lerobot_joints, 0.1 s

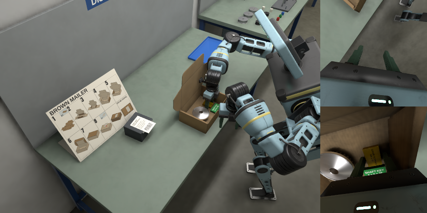R joints 132 13 -100 91 99 -82 104, 508 -8 16, 0 0 -100, -45 -89 0, 51. L joints 145 60 -84 112 111 -109 -35, 441 300 190, -1 0 -100, -100 2 1, 60. Torso joints 305. Base. Camera 641 1089 1102, 10 -69 -72, -99 -13 -2
{"right_j1.pos": 132.5, "right_j2.pos": 12.9, "right_j3.pos": -100.2, "right_j4.pos": 91.0, "right_j5.pos": 98.6, "right_j6.pos": -81.6, "right_j7.pos": 103.7, "right_grip.pos": 46, "left_j1.pos": 145.0, "left_j2.pos": 59.7, "left_j3.pos": -83.6, "left_j4.pos": 112.3, "left_j5.pos": 110.6, "left_j6.pos": -108.7, "left_j7.pos": -34.5, "left_grip.pos": 54, "t1.pos": 304.5, "forward.pos": 0.0, "left.pos": 0.0, "turn_left.pos": 0.0}

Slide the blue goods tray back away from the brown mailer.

{"right_j1.pos": 136.4, "right_j2.pos": 13.3, "right_j3.pos": -96.3, "right_j4.pos": 90.3, "right_j5.pos": 102.3, "right_j6.pos": -86.5, "right_j7.pos": 102.9, "right_grip.pos": 46, "left_j1.pos": 145.0, "left_j2.pos": 59.7, "left_j3.pos": -83.6, "left_j4.pos": 112.4, "left_j5.pos": 110.7, "left_j6.pos": -108.8, "left_j7.pos": -34.5, "left_grip.pos": 54, "t1.pos": 304.5, "forward.pos": 0.0, "left.pos": 0.0, "turn_left.pos": 0.0}
